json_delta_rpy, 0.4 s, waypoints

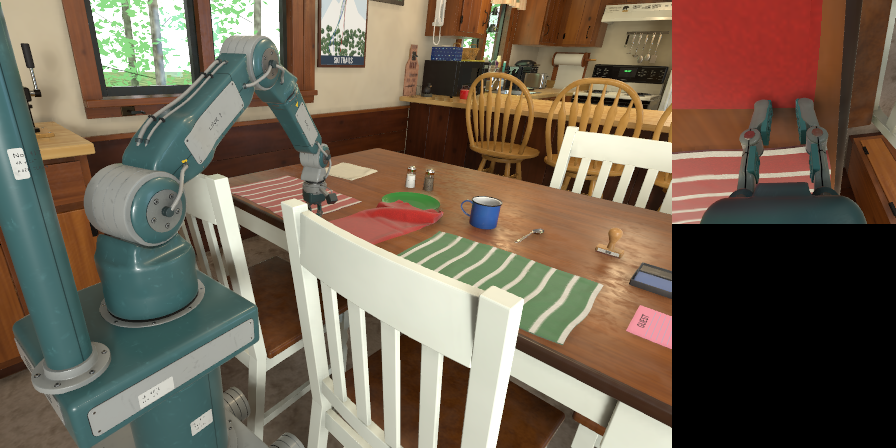R 155 -555 773, 0 0 -100, 22 98 0, 19. Base. Camera -585 248 1232, 58 -71 -39, -77 -64 3

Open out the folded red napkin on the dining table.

{"arm": {"position": {"x": -0.1, "y": 0.3, "z": -0.7}, "grip": 0.07}, "base": {"forward": 0.0, "left": -0.1, "turn_left": 0.0}}
